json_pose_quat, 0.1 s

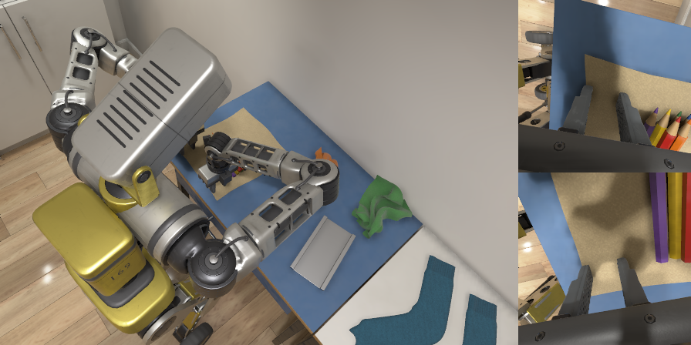R 301 20 814, 0 0 -100, 99 -14 0, 32. L 325 191 813, 0 0 -100, 99 -14 0, 31. Base. Camera -84 -361 1789, 45 28 -85, 67 -73 11
{"right": {"position": [0.301, 0.020, 0.814], "rotation": [0.001, -0.755, -0.656, 0.000], "gripper": 0.032}, "left": {"position": [0.325, 0.191, 0.813], "rotation": [0.000, 0.756, 0.654, 0.000], "gripper": 0.031}, "base": [0.000, 0.000, 0.000]}

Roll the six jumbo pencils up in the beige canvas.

{"right": {"position": [0.301, 0.020, 0.812], "rotation": [0.001, -0.755, -0.655, 0.000]}, "left": {"position": [0.325, 0.192, 0.811], "rotation": [0.001, 0.756, 0.655, -0.001], "gripper": 0.033}}
